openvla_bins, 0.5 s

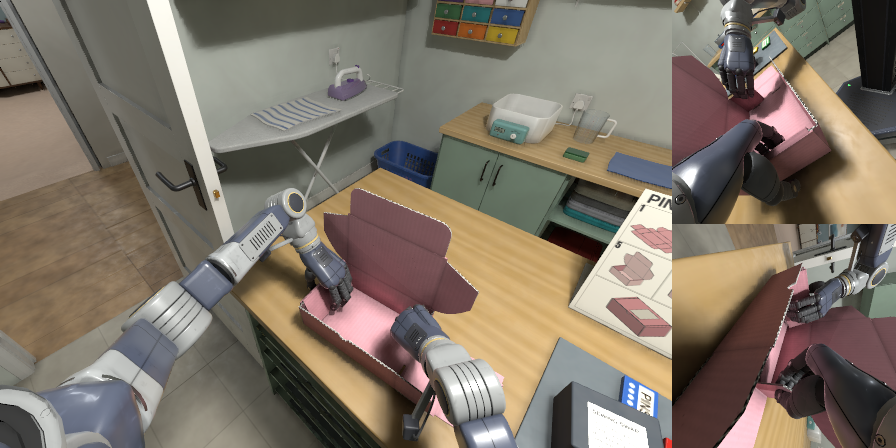R 168 227 637, 43 28 86, -70 -50 52, 0, tips 14 39 123, 20 51 124, 4 54 124, -12 57 120, -27 52 110. L -27 173 737, -2 76 66, -81 -40 44, 45, tips 15 -17 125, 21 -77 125, 4 -77 125, -12 -76 122, -27 -79 109. Base. Head 14 40. Camera 1487, 0 -76 -65

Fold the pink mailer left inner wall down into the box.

114 117 98 128 128 131 26 127 117 130 128 139 130 128 136 129 128 135 128 128 135 128 128 128 128 128 128 128 115 128 128 128 128 129 128 128 128 128 128 127 128 128 128 128 128 128 128 128 128
